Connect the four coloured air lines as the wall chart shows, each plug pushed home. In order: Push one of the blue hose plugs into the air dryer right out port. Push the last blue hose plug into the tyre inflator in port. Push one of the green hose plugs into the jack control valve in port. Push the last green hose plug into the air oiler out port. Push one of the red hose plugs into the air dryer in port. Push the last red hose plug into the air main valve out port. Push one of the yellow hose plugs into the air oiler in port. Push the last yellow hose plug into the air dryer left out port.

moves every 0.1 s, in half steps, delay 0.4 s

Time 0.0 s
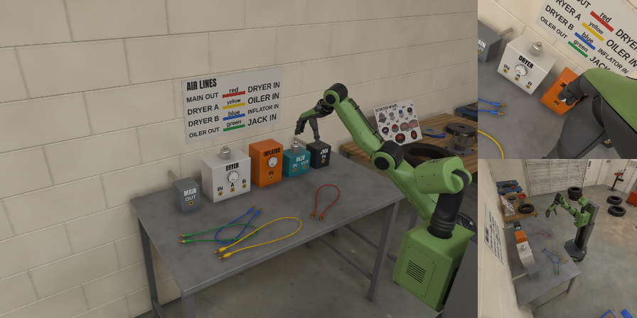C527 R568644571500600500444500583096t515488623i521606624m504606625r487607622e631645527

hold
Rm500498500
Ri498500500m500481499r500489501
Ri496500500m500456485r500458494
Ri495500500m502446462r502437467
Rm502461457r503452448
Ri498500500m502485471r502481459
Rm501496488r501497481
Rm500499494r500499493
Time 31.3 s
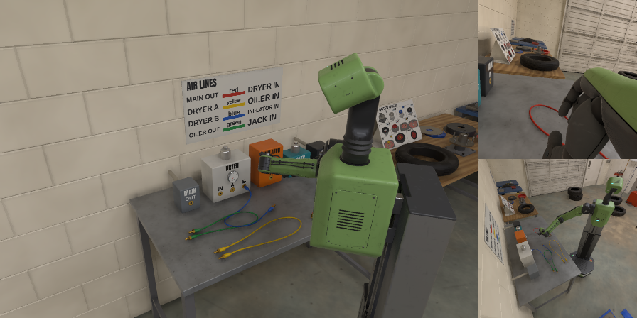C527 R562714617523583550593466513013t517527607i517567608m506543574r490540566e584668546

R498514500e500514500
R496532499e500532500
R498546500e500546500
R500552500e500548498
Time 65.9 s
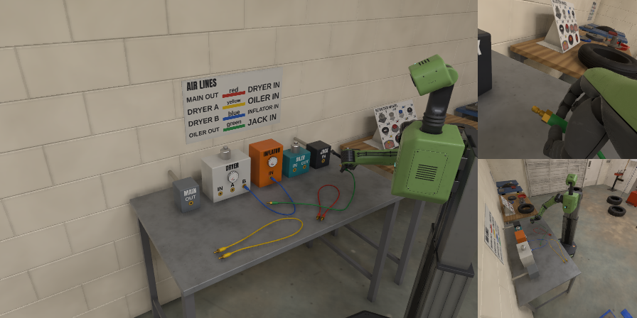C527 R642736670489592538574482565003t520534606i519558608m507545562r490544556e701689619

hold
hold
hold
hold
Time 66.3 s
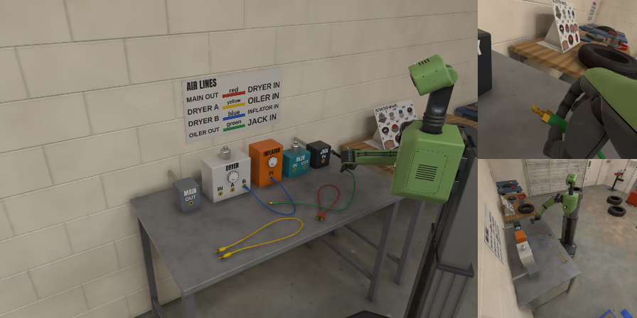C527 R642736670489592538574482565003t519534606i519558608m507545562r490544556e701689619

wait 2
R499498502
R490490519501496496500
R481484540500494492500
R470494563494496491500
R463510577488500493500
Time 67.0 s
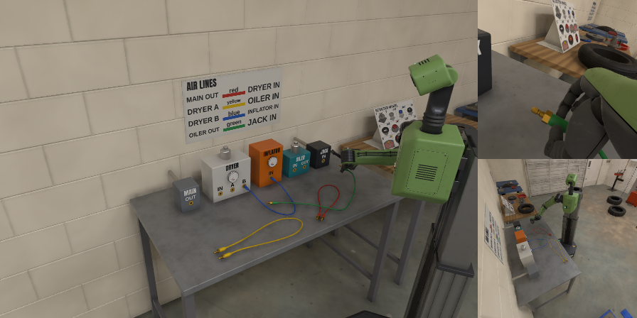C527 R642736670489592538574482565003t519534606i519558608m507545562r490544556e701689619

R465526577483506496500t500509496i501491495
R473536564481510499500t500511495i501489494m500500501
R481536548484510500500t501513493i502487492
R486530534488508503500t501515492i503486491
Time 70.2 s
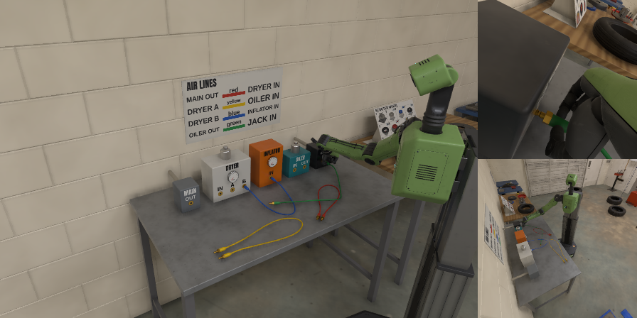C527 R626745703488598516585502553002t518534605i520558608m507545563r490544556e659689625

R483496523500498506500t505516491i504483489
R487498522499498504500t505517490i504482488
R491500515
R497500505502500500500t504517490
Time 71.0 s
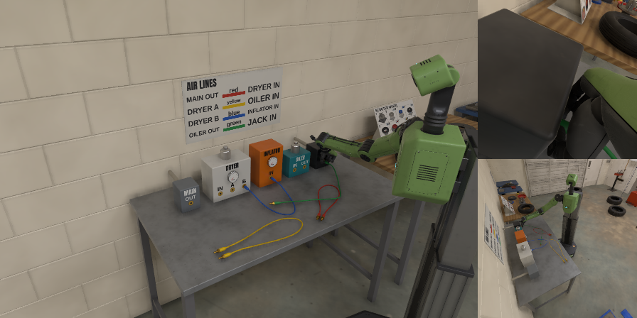C527 R623745706483597516585507552002t516535605i518558608m507545562r490544556e655686627

Rt502516491
R506502492t502517490i504482488
Rt501517490
Rt501515492i503485490
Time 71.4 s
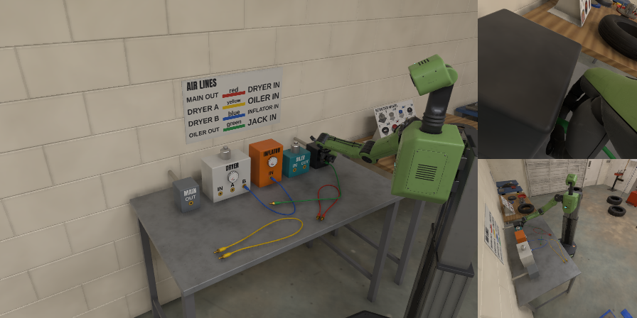C527 R624745706484597517584504553002t518535605i519558608m507545562r490544556e657688626

Rt500507497i501493497
Rt500499500i499500500
Rt500498500i499502500
Rt499497500i499503500
R500502498t499496500i500504500
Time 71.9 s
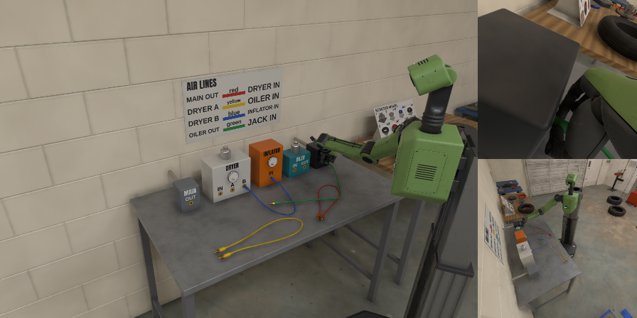C527 R624745706485597517585504553002t518534606i519558608m507545562r490544556e658688626

Rt498492501i499508500m500499504r500498504
Rt498493501m500498507r500497506
Rt499497500m500499509r500497507
Rr500499505
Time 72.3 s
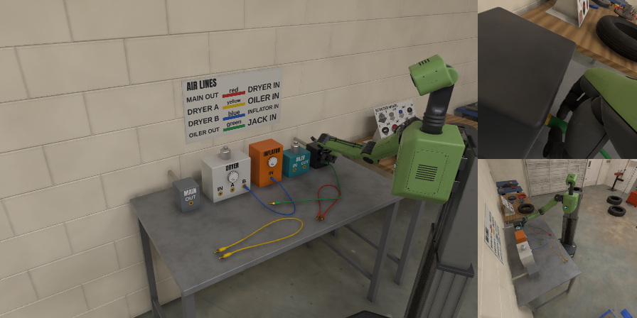C527 R625745705485597517585504553008t518530606i518561608m507545562r490544556e658688626

Rm499500505r500500504
R503490495501500498500t500501500
R506476490501500496500m500500502
R496468474502490493500
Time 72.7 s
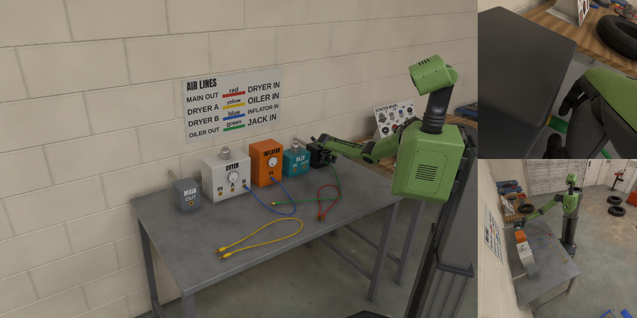C527 R624745705485597517585504553016t517525606i517568608m507543572r490540564e658688626

R479466458504474491500
R452470440504454493500
R427472430507436496500
R412480419508426500500
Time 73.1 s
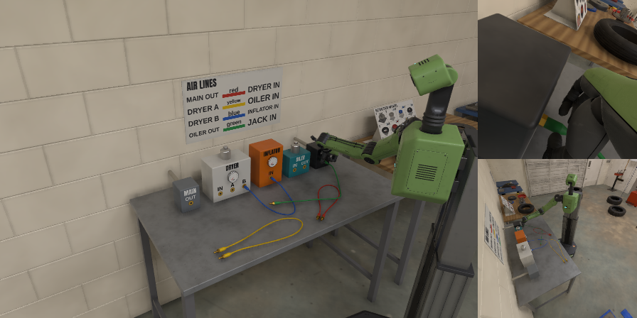C527 R624741703487598518583500555015t517525607i517568608m506543574r490541566e661689626

R409486409507424502500
R409492401505430505500
R408494397504434507500
R408500395502440508500
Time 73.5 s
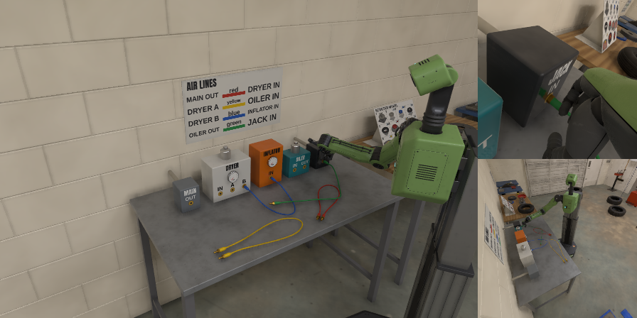C527 R611735688483597517553494584015t517525607i517568608m506543574r490541566e671695621

R408504395500444510500
R410510395499448511500
R410514397499454513500
R411516398497458513500
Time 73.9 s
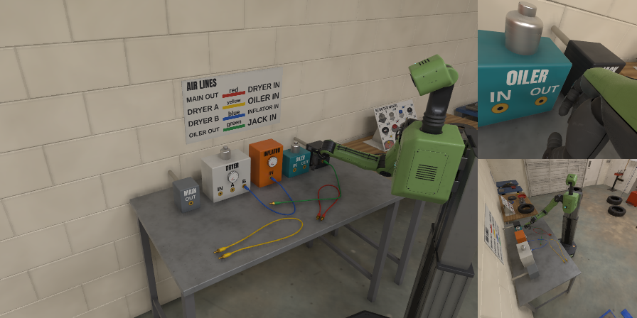C527 R593733667473596510508492599015t517525607i517568608m506543574r490541566e674702613

R412518396497460511500
R412522396496462509500
R413526398496466507500
R419532405497470505500
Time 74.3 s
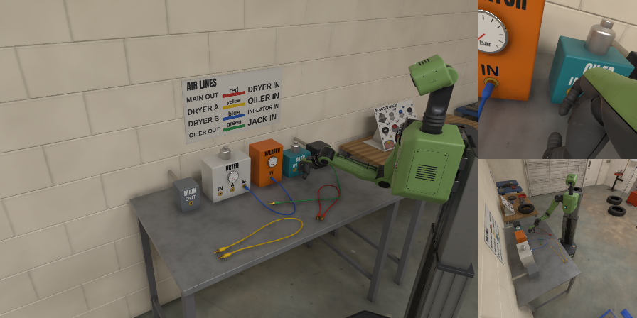C527 R572735643463593497472491595015t517525607i517568608m506543574r490541566e667711601

R429536413497474503500
R443534430496480501500
R458532449498486499500
R476522471498492499500
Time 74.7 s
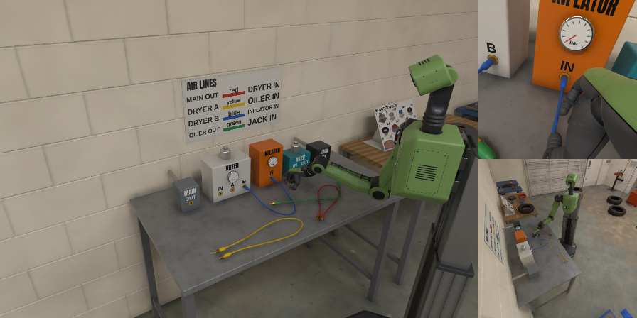C527 R554741622461591486450492586015t517525607i517568608m506543574r490541566e655716585

hold
hold
hold
R495514495501498504500
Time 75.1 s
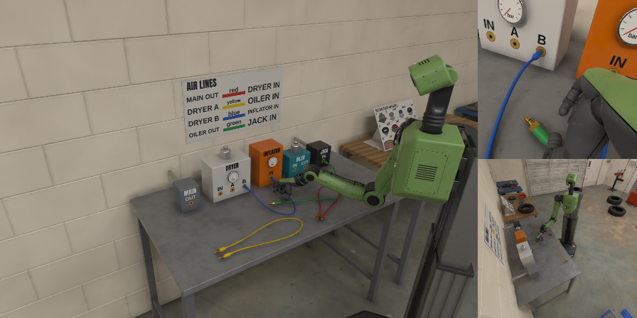C527 R547747613464591481442494581015t517525607i517568608m506543574r490541566e648716577

R489526490501496506500
R489532490
R492528494498500499500
R497522497497500497500
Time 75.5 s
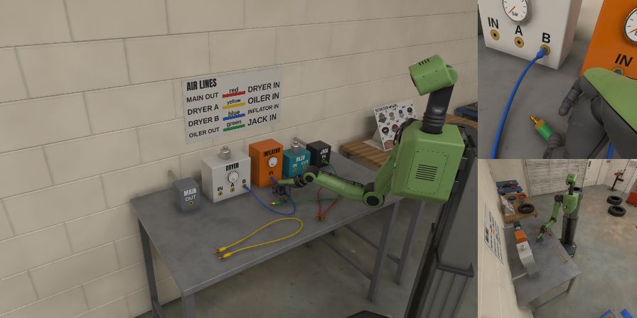C527 R546749612462591481441493581015t517525607i517568608m506543574r490541566e648716577

R500514500
R500508500500500498500
hold
hold
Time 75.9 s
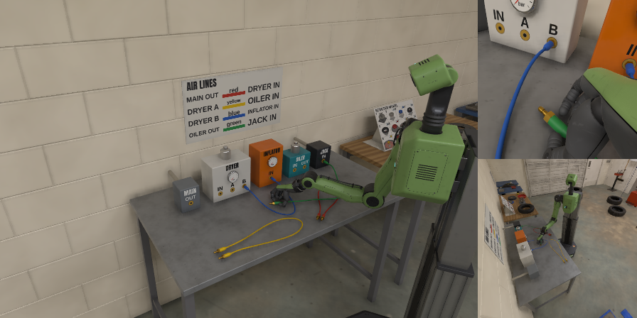C527 R545754611463591480441494580015t517526606i517568608m506543574r490541566e647716575

hold
Rt500504501i501495500
hold
Ri501495500
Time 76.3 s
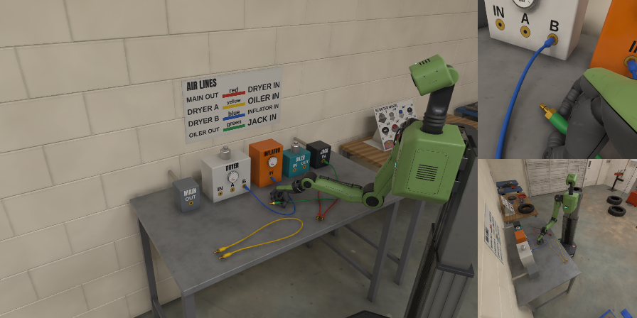C527 R545754611463591479441494580015t517526606i517568608m506543574r490541566e646716575

Rt499502501i500495500
Ri500495500
Ri500499500
Rt500502499i501496498m500500499
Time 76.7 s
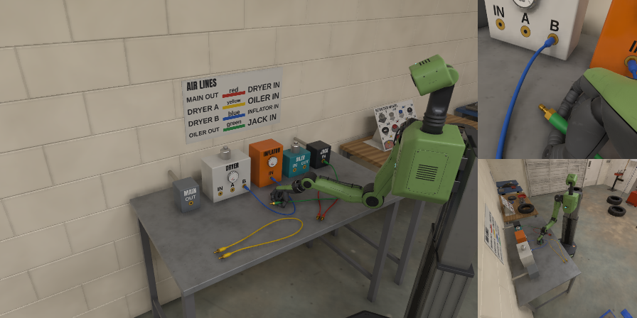C527 R545754611463591479441494580009t518529606i518563608m506543574r490541566e646716575

Rt500508496i501492495m500500497r500500497
Rt501512494i503488492
Ri502489494m500500497r500500497
Rt501512495i502487494m500500497r500500497
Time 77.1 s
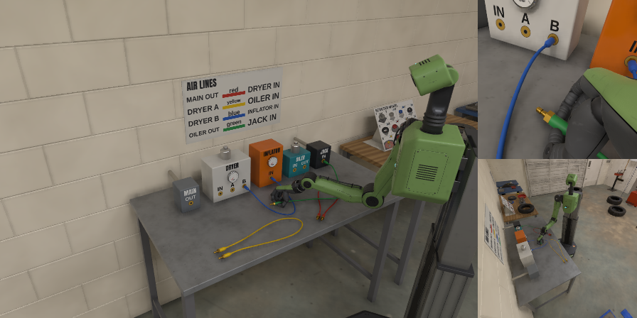C527 R545754611463591479441494580005t518531606i518559608m506543574r490541565e646716575

Rt500512496m500500497
Rm500500497r500500497
Rm500500497r500501497
hold
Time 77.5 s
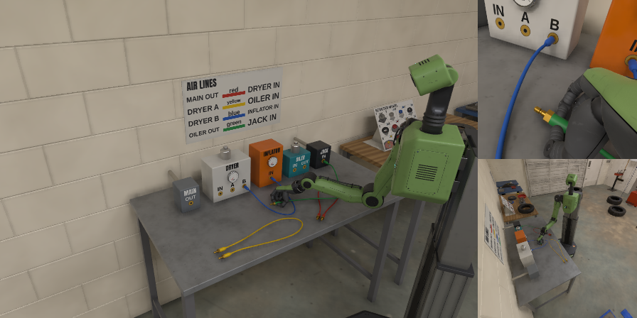C527 R545754611464591479441494580002t519534604i518558607m507544570r490541562e646716575

R500498502t501515492i503483489m500500497r500501498
R500488502t502516491i504482488r500501498
R501474504500502502500m500501498
R509458510501506506500t502511495i503487492m500501498r500501499
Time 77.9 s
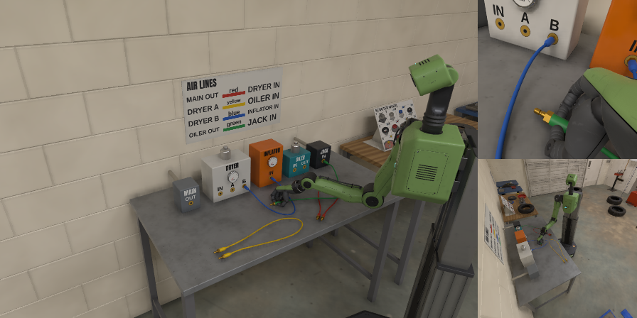C527 R545754611463591479441494580002t518534605i519558608m507544566r490542558e646716575

R520450522500510508500t501506498i502491495r500501499
R536454536498518507500t501505498m500501499
R542466543495520505500
R538476538495520503500t501506497
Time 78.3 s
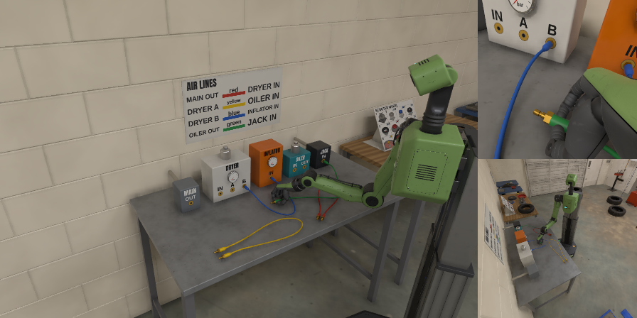C527 R545749612462590480442493581002t518534605i518558608m507544563r490543556e648716576

R527486526496514501500
R514492513498508500500
hold
hold
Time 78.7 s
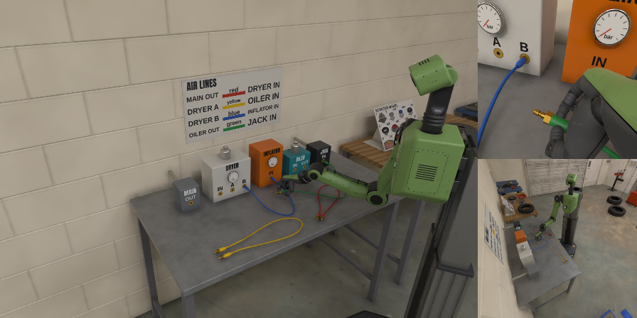C527 R554741621455588483455494589003t518534605i519559608m507545562r490543555e655717582

R517492520498510499500
R538484544494522500500
R560480566489536499500
R574482581485546498500
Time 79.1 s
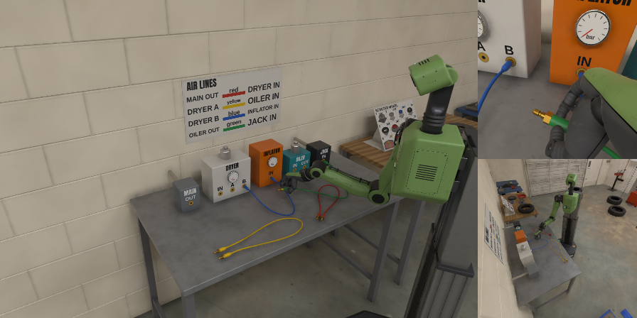C527 R555741622455588484457495590003t518534605i519559608m507545562r490543555e656717583

R580486591484556496500t502507497i502490494
R581492595484562494500t502509496i502488493
R582504597484568494500t502511494i502486491
R580512598484572494500t502513493i502485490
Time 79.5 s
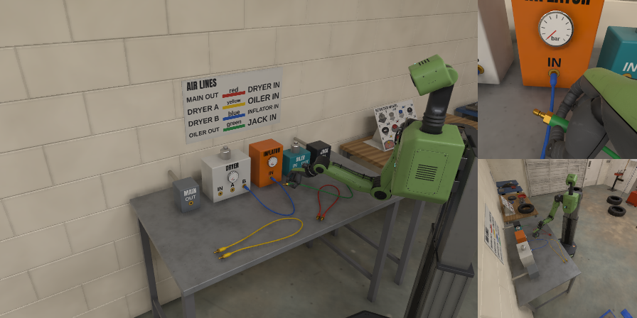C527 R568737637452587490485503599003t518534605i519559608m507545562r490543555e663714593

R577520596486574495500t503515492i503483489
R573524587486574495500t503516491i504482488
R564524575488566495500
R550520562493556496500
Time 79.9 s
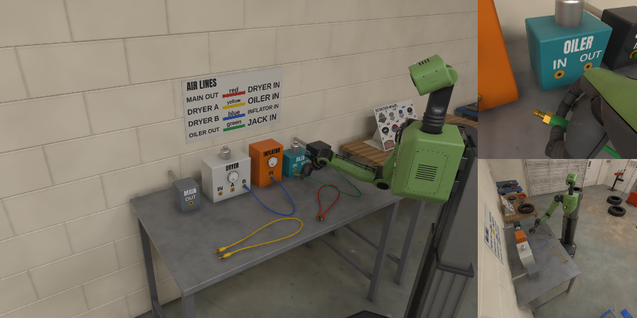C527 R585738657453588503534515593003t518534605i518558608m507545562r490543555e668708605

R533516550493542498500
R517512537496528499500
R507504521498514500500
R504500507t502512495i503486491
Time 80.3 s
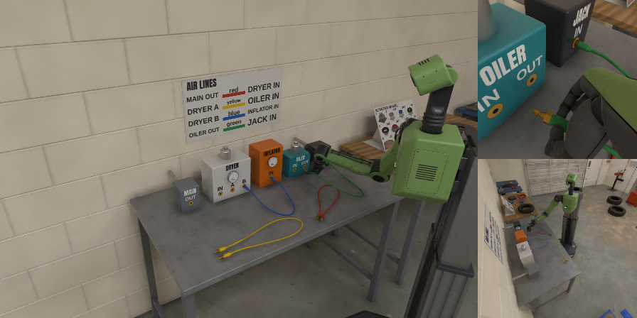C527 R596743671459590515569519570002t518535605i519558608m507545562r490543555e664703611

Rt501507497i502490494m500500499
Rt501505498i502491495
Rm500499500
R497500505m500500501
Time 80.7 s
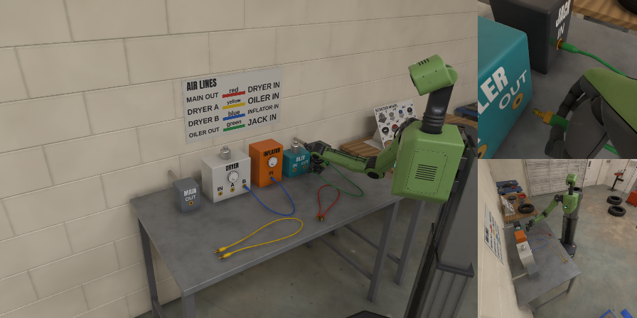C527 R598745677461590519578521560002t518534605i518558608m507545562r490543555e660702613

R493502514500498500500
R491502521500496500500
R491500521
R490500519
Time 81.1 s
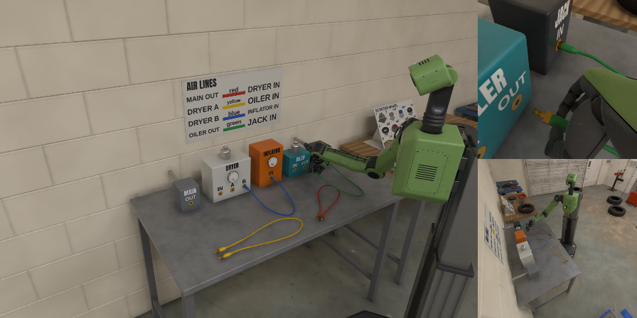C527 R598745677461590519577521560003t518534606i519558608m507545562r490543555e660701613

R490498517500500502500
R491500513
R491498513
R492498510498500500500
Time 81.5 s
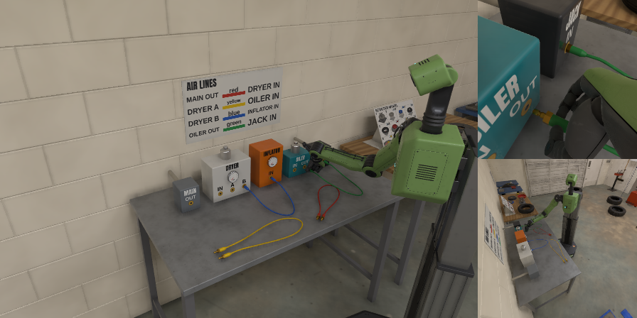C527 R596745682461590518576521561003t518534606i519558608m507545562r490543555e657700615

R496498507
Rt502508496i502489494
Rt502510495i502488492
Rt502512494i502486491
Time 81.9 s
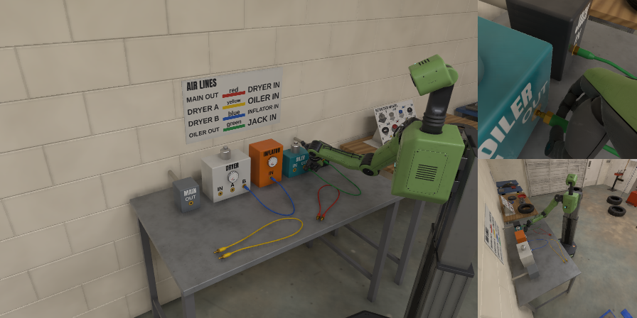C527 R594745684460590517576522561003t518534606i519558608m507545562r490543555e654698616

Rt503514493i503484490
R495498505t503516492i503483489
R490498511500500502500t503516491i504483489
R488498517
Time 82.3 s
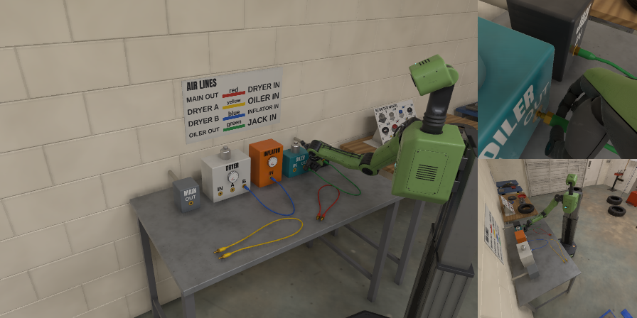C527 R594745684460590517576522561003t518534605i519558607m507545562r490543555e654698616

R486496518499500502500
R483494521
R480494526
R482494525501498504500
R486496520
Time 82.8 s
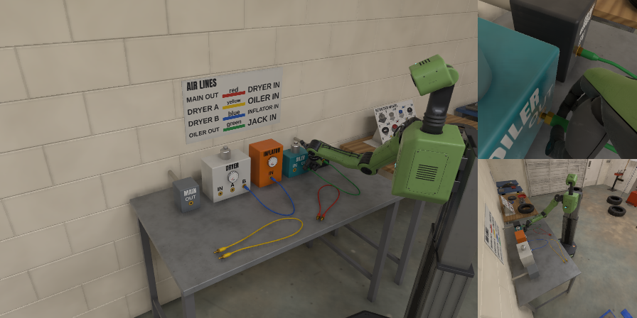C527 R593745686460590517576523561002t517535605i518558607m507545562r490543555e652697616

R490498517
R494496510500498500500
R499498504
R500498500500500500500
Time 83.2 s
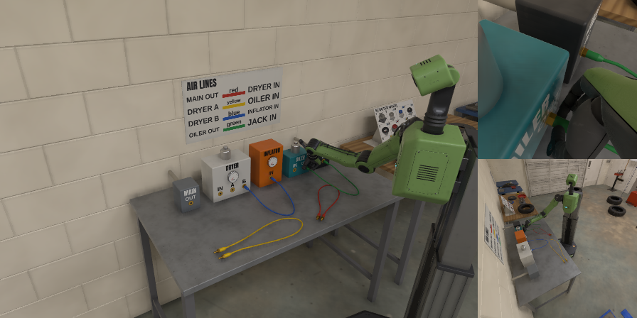C527 R592745687459590517576524560002t516535605i518558607m507545562r490543555e650696617

R501498498500500500500
Rt502517491
hold
hold
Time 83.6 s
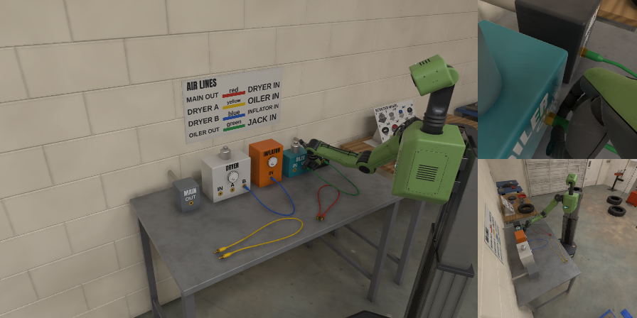C527 R592745687459590517576523561002t517534605i518558607m507545562r490543555e651697617

Rt501510495i502490494
Rt500501500i500499500
Rt500499500i500501500
Rt500497500i500502500
Rt500496499i500502499
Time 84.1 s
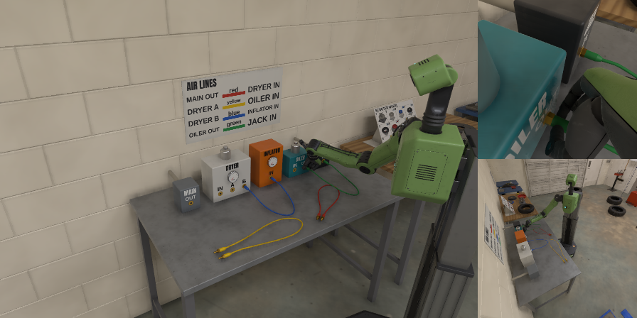C527 R593745687459590517576523561003t518534605i518558607m507545562r490543555e652697617

Rt500494500i499507499m500499502r500499502
Rt500494501m500498507r500498506
Rt500498500m500498507r500497507
Rm500499507r500498506
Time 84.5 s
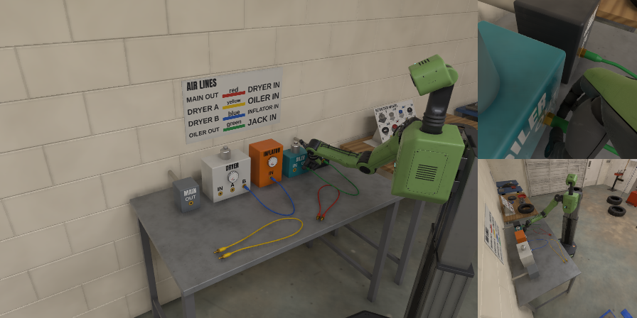C527 R593745687459590517576523561008t518530606i518561607m507545563r490543555e652697617

Rt500501500i500500501m500500505r500499505
R503496497502500500500r500500503
R511486493501500498500m500501502
R515474486505496497500
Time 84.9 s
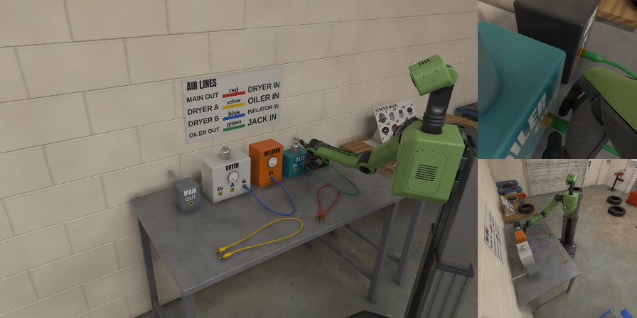C527 R593745687459590517576523561014t518527606i517567607m507543570r490540563e652697617

R515466476509486496500
R513464460513470495500
R504460443518452491500
R501460428520438491500
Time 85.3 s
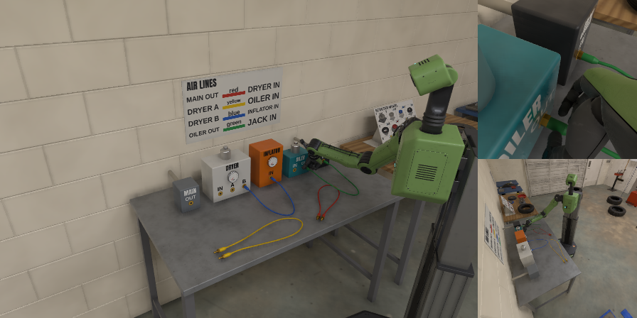C527 R594742686460590519576521562014t518527606i517567608m507544574r490540565e655698617

R497464412522432490500
R496468402520430489500
R494474394519428487500
R495480390519428487500
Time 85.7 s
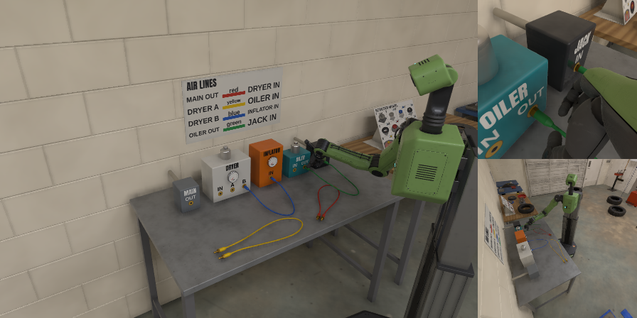C527 R596733672459590517548505588014t518527606i517567608m507544574r490540566e670701615

R497488381517430487500
R500498374514434488500
R502510368510436491500
R502518368505442497500
